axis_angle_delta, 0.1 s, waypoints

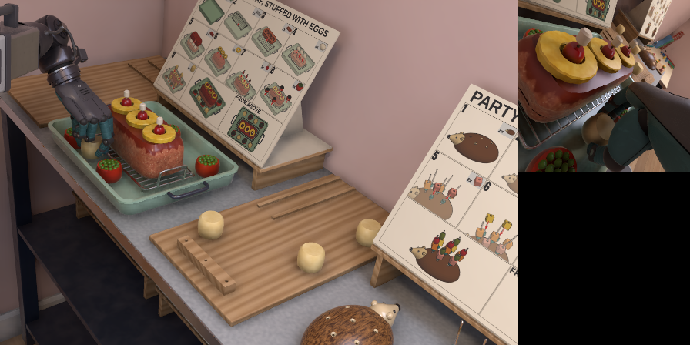R 491 325 43, -4 -3 -100, 47 -88 0, 39, tips 15 19 122, 24 73 123, 7 72 123, -8 29 64, -17 31 57. Base. Camera 82 -802 731, 51 69 -52, 84 -53 12

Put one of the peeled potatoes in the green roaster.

position: 0.0 0.0 0.0; rotation: 0.38 -0.92 0.07 0.4; gripper: 2.5; thumb: 0.1 0.9 -0.2; index: -0.1 -0.6 -0.1; middle: 0.0 -0.4 -0.1; ring: 0.0 0.0 -0.1; little: 0.1 0.0 0.0
base: 0.0 0.0 0.0
